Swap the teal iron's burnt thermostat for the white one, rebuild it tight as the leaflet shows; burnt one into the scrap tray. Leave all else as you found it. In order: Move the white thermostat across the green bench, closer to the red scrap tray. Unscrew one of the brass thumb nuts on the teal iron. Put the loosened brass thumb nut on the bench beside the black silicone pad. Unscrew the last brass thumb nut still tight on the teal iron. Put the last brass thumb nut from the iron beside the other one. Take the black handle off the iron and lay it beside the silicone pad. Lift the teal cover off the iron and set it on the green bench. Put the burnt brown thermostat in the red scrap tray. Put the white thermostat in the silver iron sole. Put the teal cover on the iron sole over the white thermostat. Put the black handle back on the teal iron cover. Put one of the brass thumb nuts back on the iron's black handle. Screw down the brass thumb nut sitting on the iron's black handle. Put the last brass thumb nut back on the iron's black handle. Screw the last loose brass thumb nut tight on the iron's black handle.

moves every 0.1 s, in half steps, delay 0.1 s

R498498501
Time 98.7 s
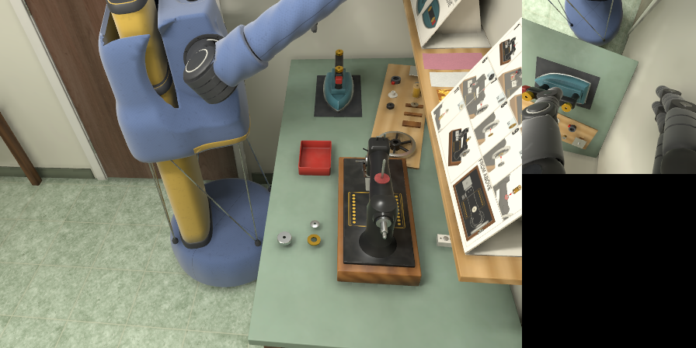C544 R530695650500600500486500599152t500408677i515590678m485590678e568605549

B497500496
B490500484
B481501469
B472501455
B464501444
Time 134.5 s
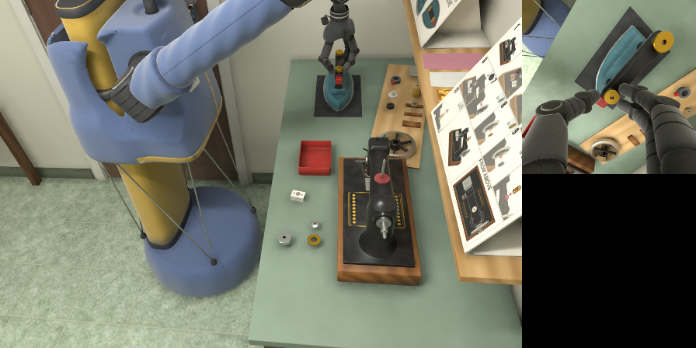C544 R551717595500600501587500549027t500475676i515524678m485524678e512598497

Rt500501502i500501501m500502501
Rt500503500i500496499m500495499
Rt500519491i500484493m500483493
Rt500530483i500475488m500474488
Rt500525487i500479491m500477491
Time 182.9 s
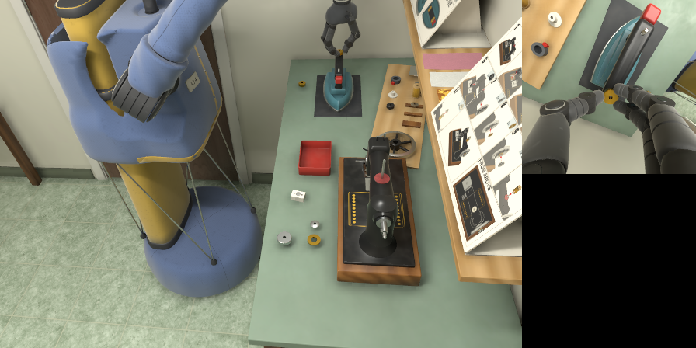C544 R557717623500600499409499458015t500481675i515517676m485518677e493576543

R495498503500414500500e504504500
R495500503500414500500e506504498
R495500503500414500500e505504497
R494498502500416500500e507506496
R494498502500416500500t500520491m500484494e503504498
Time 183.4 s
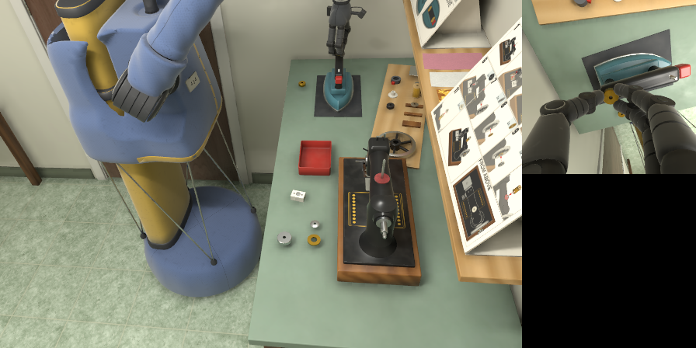C544 R556717624500600500468500405015t500481675i515517676m485518677e492576543

R494500502500414500500e507504496
R493498500500414500500
R494498499501414502500e501500502
R494498499500414500500e503502501
R494498499500414500500e508506495
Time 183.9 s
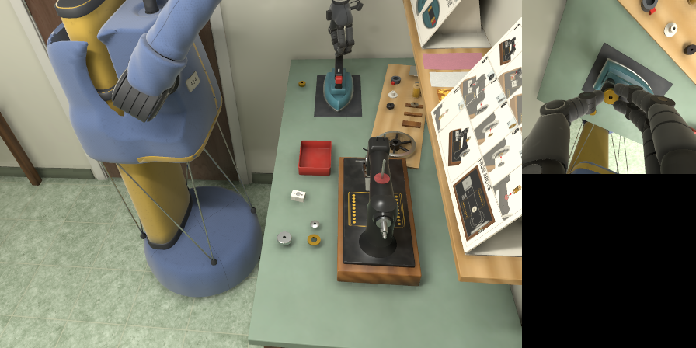C544 R556717624500600500546500411015t500481675i515517676m485519677e491575544

R496498498500416500500e503504498
R496498498500416500500e505506497
R496498498500418500500i500488496e505504497
R499498498500446500500
R499498498
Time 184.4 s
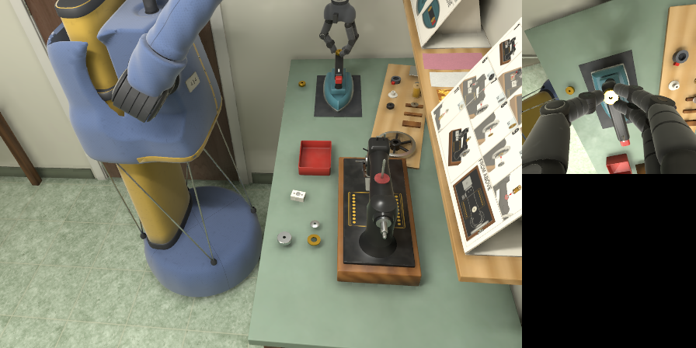C544 R555717624500600500595500468015t500481675i515517677m485519677e491575544

Rt500520492
hold
Rt500515494i500490496m500487495
R499496498t500506498i500496499m500495499
R497494499t500499500i500501500m500501500
R498494501500514500500t500498500i500502500m500502500
R498494501500530500500t500497500i500503500m500503500
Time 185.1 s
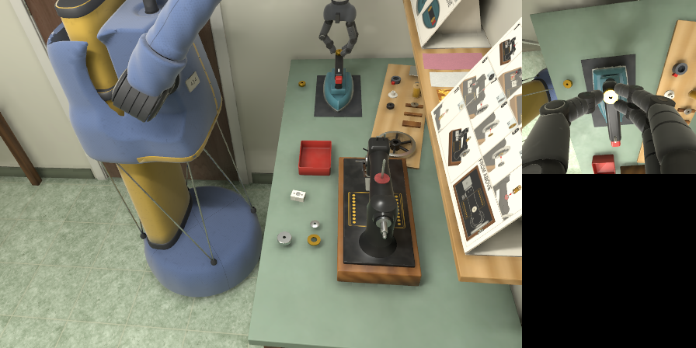C544 R555717624500600500595500467019t500479676i515519677m485521678e491575543

R498494501500556500500t500497500i500504500m500503500
R498496501500582500500t500493500i500509500m500507500
R499498503500598500500i500509500
R499496503500606500500t500495501i500506501m500505500
R501496502497608499500t500497501
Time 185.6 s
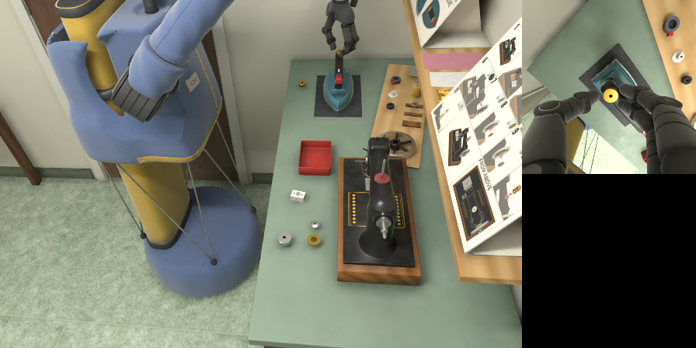C544 R556716624500600501547501412035t500471676i515529677m485528678e500581535

R501498502498606501500
R499500503500604500500
R500500500500604500500
R500500500498604501500
R501498502497604499500e530536488
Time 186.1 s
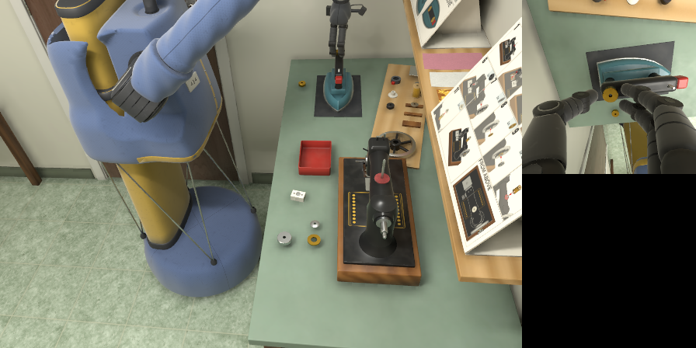C544 R556716624499600501452500412037t500470677i515529678m485529678e510592528

R501498502497604499500
R500498500500604500500
R499500498500604500500e527540483
R499498498498604501500
R496498500498600501500
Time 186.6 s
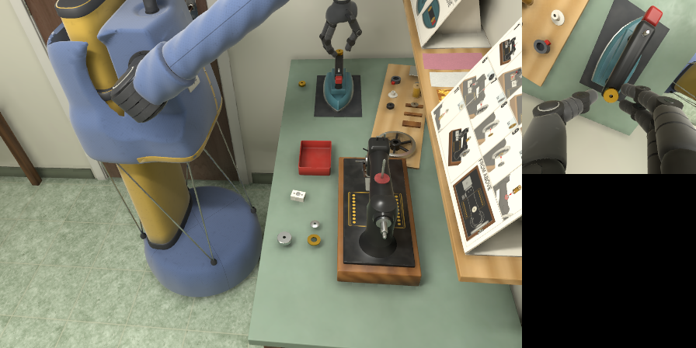C544 R556716623500600501401500490037t500470677i515529678m485529678e517602523

R497498499500600500500
R497500499500600500500e521532492
R497498499498600501500
R496498500498598501500
R497500499498600501500
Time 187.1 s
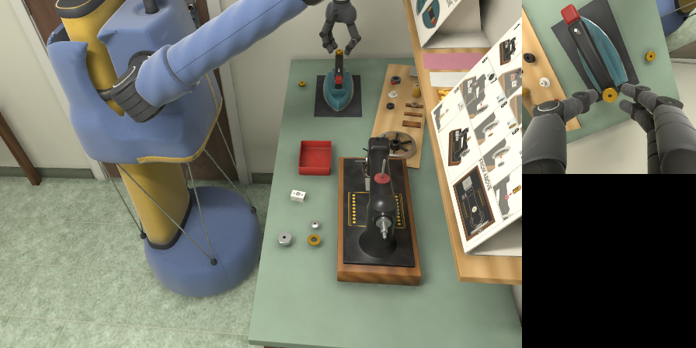C544 R556716623500600501433499574037t500470677i515529678m485529678e523611520

R497500499500598500500e517532494
R496500500499592498500
R496500500499586498500e506510501
R497500502500588500500e498494504
R497498502500592500500
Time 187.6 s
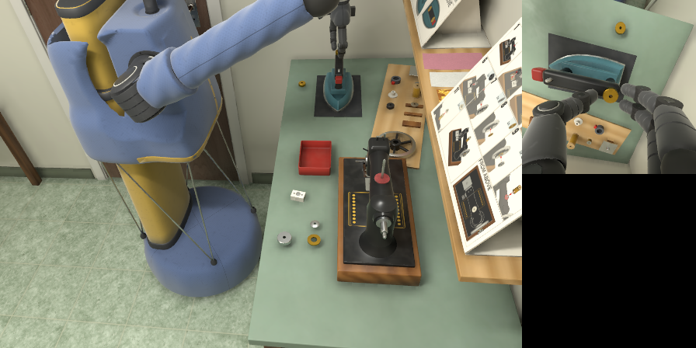C544 R555716623500600500513500599037t500470677i515529678m485529678e525615519

R496500500500594500500e507514500
R497502502501592502500e497496502
R497500502500586500500
R497500502500574500500e506510501
R498502501500544500500e503502501
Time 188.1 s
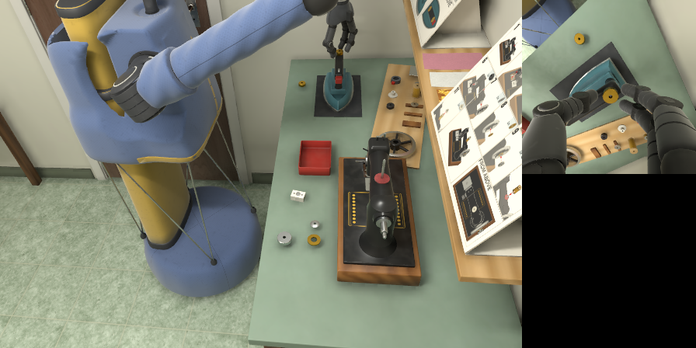C544 R555717623500600500581500559037t500470677i515529678m485529678e525616519

R499502503e495490503
hold
hold
hold
hold
Rt500506500i500494500m500495500
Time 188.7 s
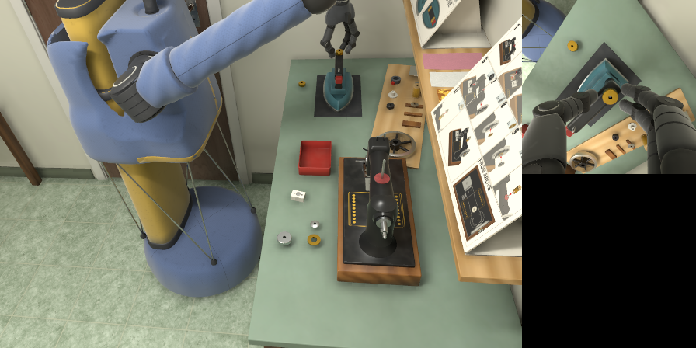C544 R555717623500600500584500554037t500470677i515529678m485529678e524614520

Rt500502500i500499500m500499500
Rt500513496i500490497m500490498
Rt500505500i500495500m500496500
Rm500496501
R498498501t500496501i500498501m500497501
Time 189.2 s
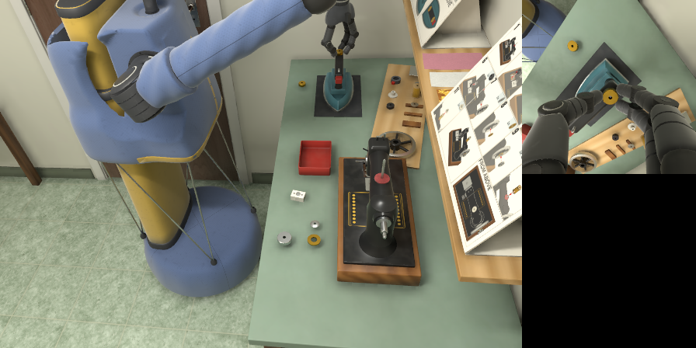C544 R555717623500600500584500554022t500477676i515521678m485522678e524614520

Rt500502500m500499500
Rt500518493i500487495m500488495
Rt500528488i500480492m500480492
Rt500527487i500480492m500480492
R498496501500488500500t500524489m500482493
R500496500500452500500t500522490i500483493m500484494
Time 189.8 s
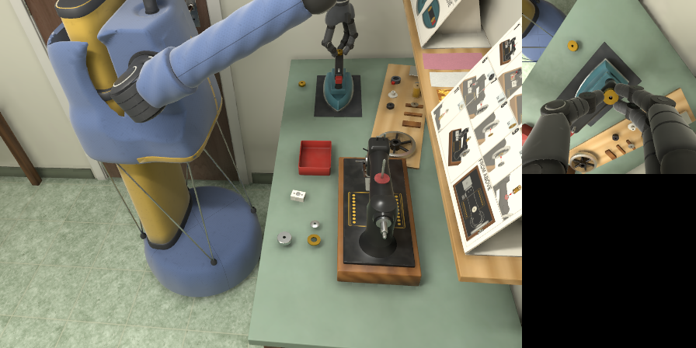C544 R555718623500600500582500557015t500481675i515518677m485518677e524614520

R499496498500418500500t500521491i500484494m500485495e488476503
R499496498500404500500t500520491i500485494m500486495
R498496501500400500500t500519492i500485495m500486495e482468509
R498496501500398500500t500518493i500486495m500486495
R498496501500398500500m500487495e478466514
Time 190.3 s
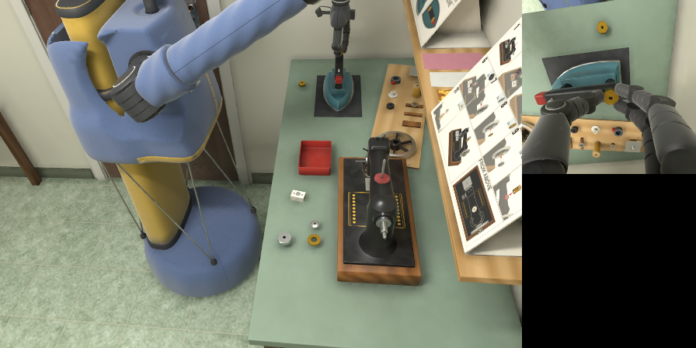C544 R555717623500600500511500599016t500481676i515518677m485519677e520606521

R498496501500400500500t500517493i500487495
R499496503500398500500t500516493m500488495
R499496503500398500500t500515494i500489496m500489496e477466519
R498496504500398500500
R498496504500398500500
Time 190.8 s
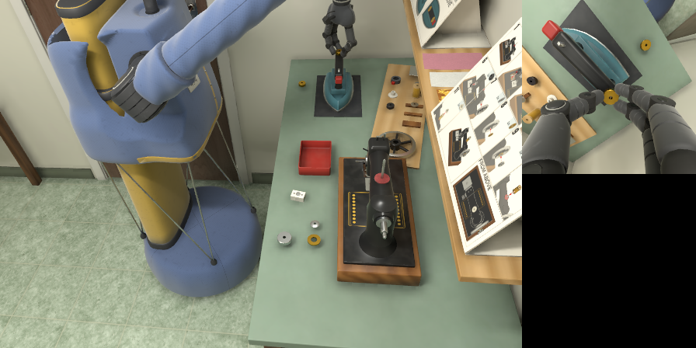C544 R556717623500600500426500567016t500480676i515518677m485519677e513597526

R498498504500396500500t500515494m500490497e472466520
R498498504502396499500i500490496
R496496505502394499500t500514494e470464524
R495496503500394500500
R496498505500394500500
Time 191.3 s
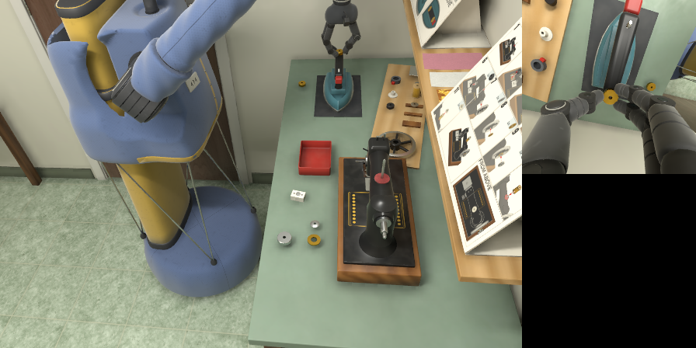C544 R556717623500600500403500476016t500480676i515518677m485518677e505587532

R498496504500394500500e467468530
R495496503502394499500
R495496503502394499500
R494496502500392500500e462470534
R494496502500390500500
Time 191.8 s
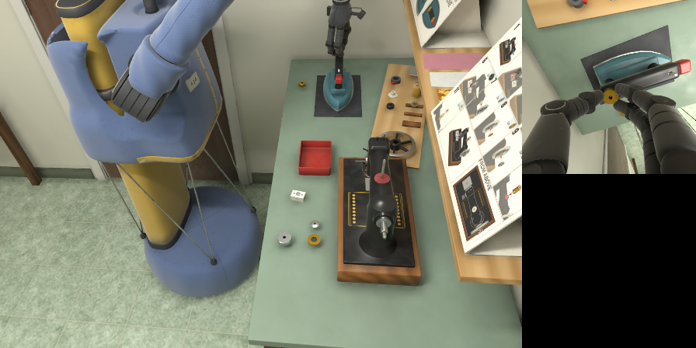C544 R556717624500600500468500405016t500480676i515519677m485518677e495578541

R494496502500398500500e479486518
R496496500500408500500e493496504
R494496499501412502500e504502495
R494496499500414500500e505502492
R494496499502416499500e503502493
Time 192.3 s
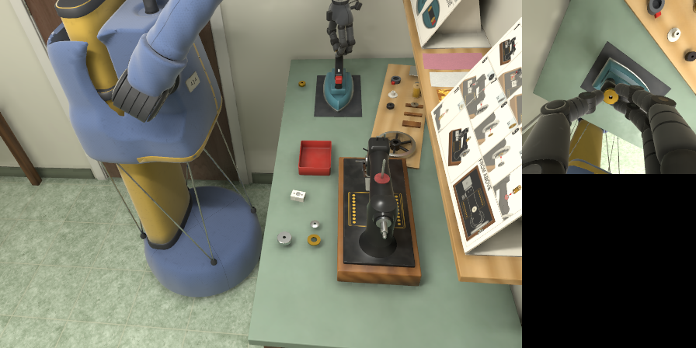C544 R555717624500600500553500415016t500480676i515519677m485519678e492576544

R494496499500414500500t500515494i500489496m500490496e497498502
R496496498500414500500e501500502
R497496499500418500500e503502498
R497496499500446500500
hold
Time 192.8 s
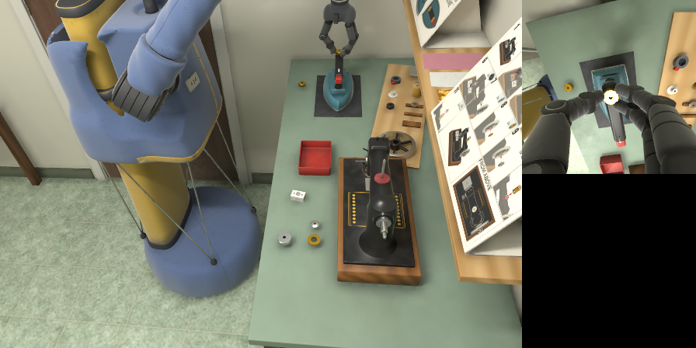C544 R555717624500600500595500470016t500481676i515519677m485519677e491575544

hold
hold
R497494499t500508497i500493498m500494498
R497492499500502500500t500501500i500499500m500499500
R498492501500514500500t500499500i500501500m500501500
R498492501500530500500t500498500i500502500m500502500
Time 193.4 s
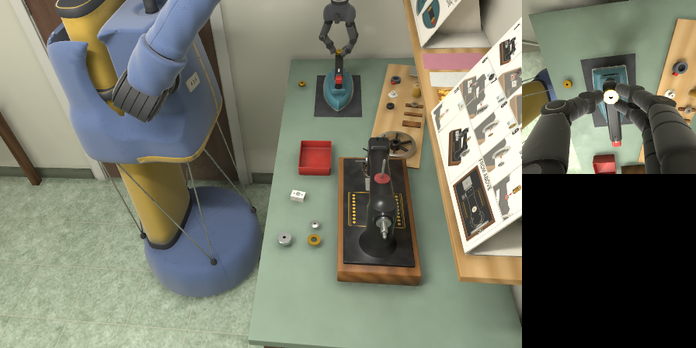C544 R555717624500600500594500466019t500479676i515521678m485521678e491575544

R498494501500558500500t500497499i500503499m500503499
R499494503500584500500t500492500i500507500m500507500
R499496503500600500500t500492500i500508500m500507500
R499498503500606500500
R501498502500606500500
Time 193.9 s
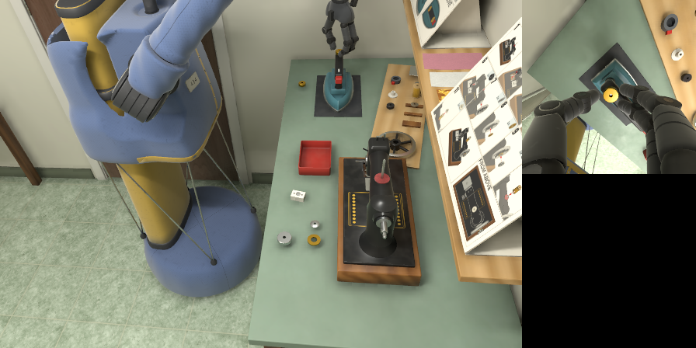C544 R555716624500600500544500410035t500471676i515529678m485528678e499581536

R501498502500604500500m500501500
R501498502500604500500
R500500500498604501500t500499500
R498500501498604501500e531536485
R500498500497604499500
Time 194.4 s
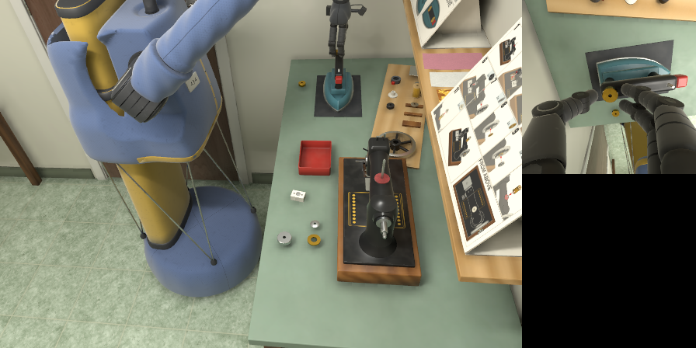C544 R556716624500600500451500413038t500469676i515530678m485529678e509591528

R500496500499604498500
R500498500500604500500
R499500498500604500500e529538486
R499500498498602501500
R496498500498602501500
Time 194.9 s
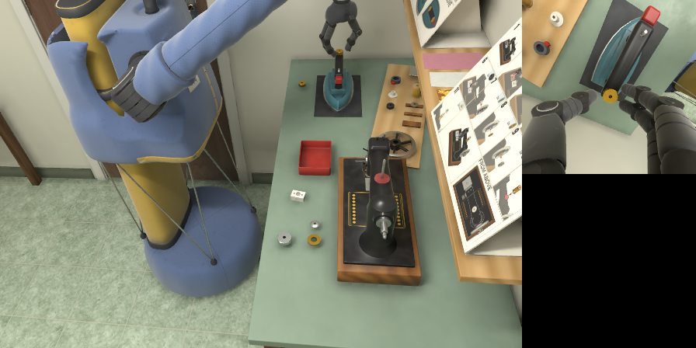C544 R556716623500600500400500492038t500469676i515530678m485529678e517601523

R498500501500600500500
R497500499500600500500e521534492
R497498499498600501500
R496498500498600501500
R497498499500598500500
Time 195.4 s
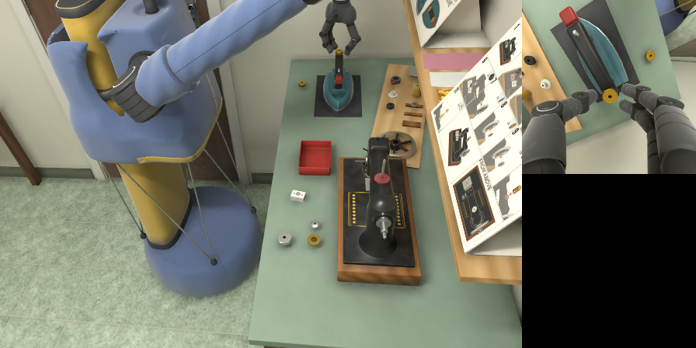C544 R556716623500600500435500576038t500469676i515530678m485529678e522611520

R497498499500596500500e516528495
R496500500498592501500
R495500503498586501500e511520502
R497500502500586500500e498496504
R497498502499586498500
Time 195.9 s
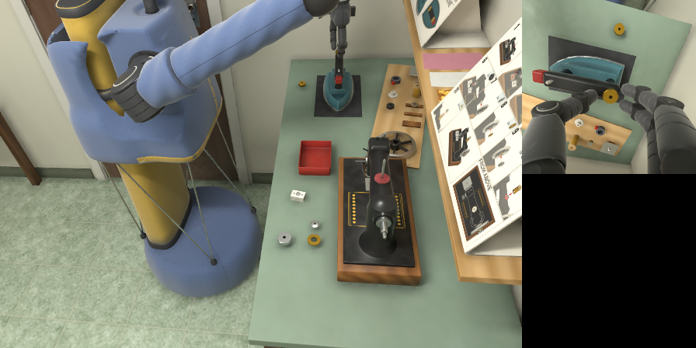C544 R555716623500600500514500599038t500469676i515530678m485529678e525615519

R494500502499584498500e509516499
R497502502500586500500e504506500
R497502502500586500500e497492502
R495500503500580500500e501502502
R497500502500550500500e500502500
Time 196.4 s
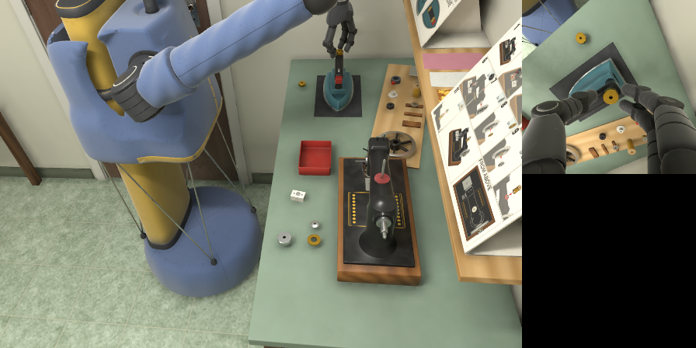C544 R554717623500600500580500560038t500469676i515530678m485529678e525615520

R501502502e496494500
R498500501500502500500e497494502
hold
R498498501
hold
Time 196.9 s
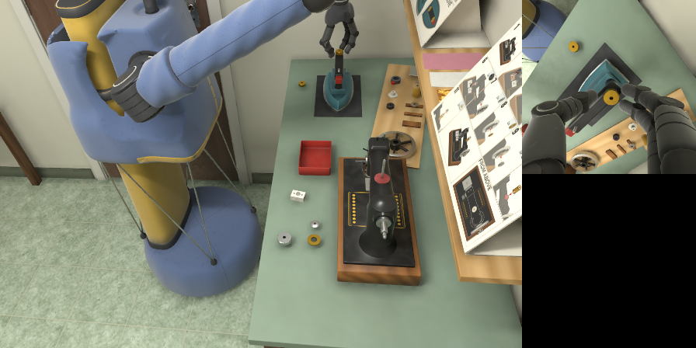C544 R555717623500600500584500554038t500469676i515530678m485529678e524614520

hold
hold
Rt500507500i500492500m500492500
Rt500502500i500498500m500498500
Rt500515496i500488497m500488497
Rt500504500i500496500m500495500
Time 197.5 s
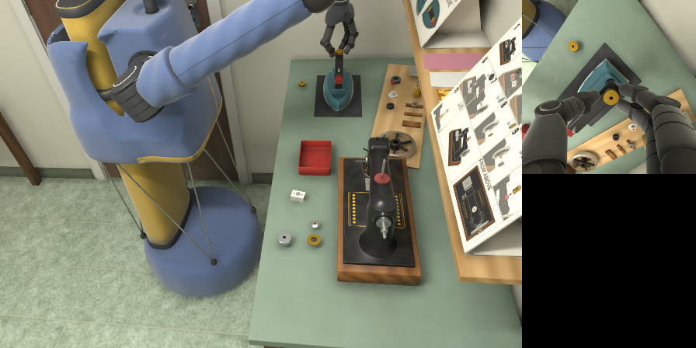C544 R555717623500600500584500554026t500475675i515524677m485524677e524614520

Rt500502501m500497501
Rt500495502i500499502m500503501
R498498501500478500500t500502500i500498500m500497499
R500498500500440500500t500519493i500486495m500485495e492484503
R500498500500412500500t500533484i500476489m500474489
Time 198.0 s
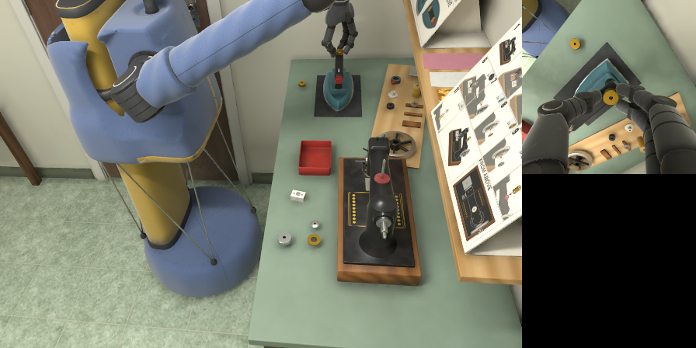C544 R555717623500600500572500570017t500480675i515519677m485520677e523612520

R500498500500402500500t500532482i500475488m500473488e483470506
R500496500500400500500t500529485i500479491m500475490
R501496502500400500500t500526487i500482493m500477491e479466508
R501496502500398500500t500524489i500484494m500478492
R501496502500400500500t500523489i500485494m500480492
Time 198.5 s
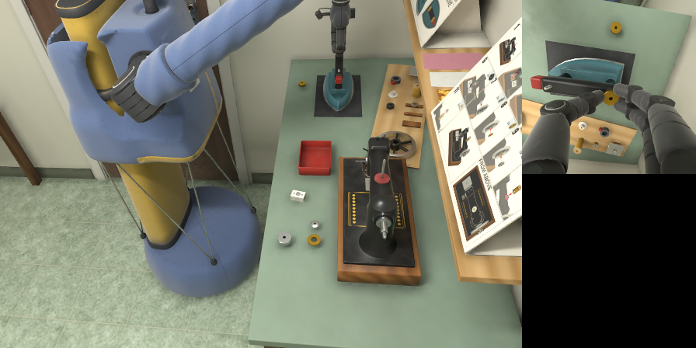C544 R555717622500600500487500599014t500481675i515516676m485519677e518603522

R502496503500400500500t500522490i500486494m500480492e476466515
R502496503500398500500t500521491i500486495m500481493
R500496504500398500500t500520491i500487495m500482493
R500496504502396499500e472466523
R500496504502396499500t500519492i500488496m500483494
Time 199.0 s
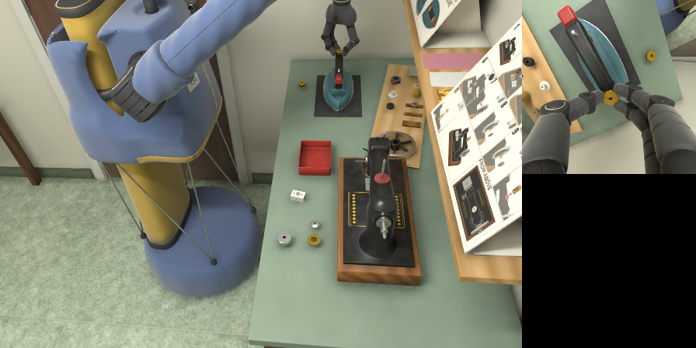C544 R556717622499600500412499547014t500481675i515517676m485519677e511594527

R499496506500396500500i500489496
R499496506500394500500t500518492m500484494e469464529
R496496505501394497500t500517492i500490496m500485494
R496496505502394499500t500517493
R496498505500394500500i500491497e467470533
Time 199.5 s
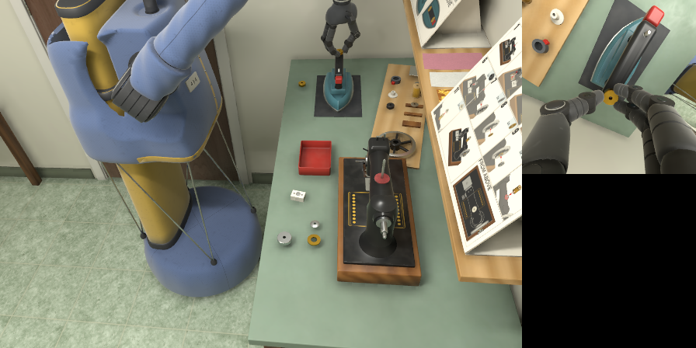C544 R557717623500600500412500452015t500480675i515517677m485519677e502584534

R496498505500392500500t500517493
R493498504500394500500
R494498502502402499500e467474530
R494498502502412499500e478484521
R494498502500414500500e493496507
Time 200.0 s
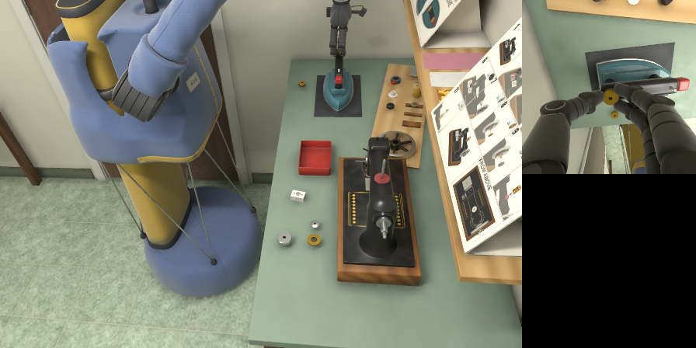C544 R556717624500600499486500401015t500481675i515517677m485519677e492576543

R493498500500414500500e498498504
R494498499500414500500t500516494i500491497m500486495e500500500
R494498499500416500500e504502495
R494496499501416502500e504502495
R496498498501414502500t500515494i500492497e507504493
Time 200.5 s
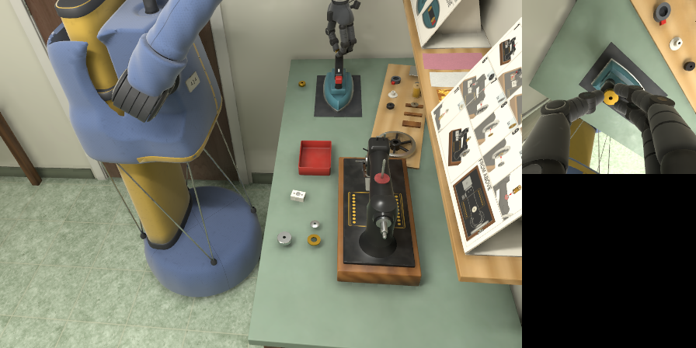C544 R556717624500600500562500421015t500481676i515517677m485519678e491575544

R495498496500414500500t500514494m500487495e504504495
R495498496500414500500t500513495i500493498e506504491
R496498498500438500500
R496498498500472500500
Ri500493498m500488496
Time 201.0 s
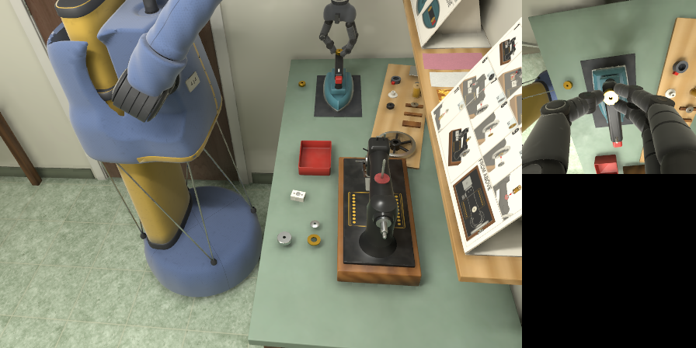C544 R555717624500600500596500471015t500481676i515518677m485519678e491575544

Rt500512495
Rt500511496i500494498m500489496
Rt500505498i500497499m500494498
R498494497t500499500i500501500m500500499
R499494498500510500500t500498500i500502500m500501500
R497494499500524500500t500498500i500503500m500503500
R497494499500548500500t500497500i500503500m500504500
R498494501500576500500t500492500i500508500m500508500
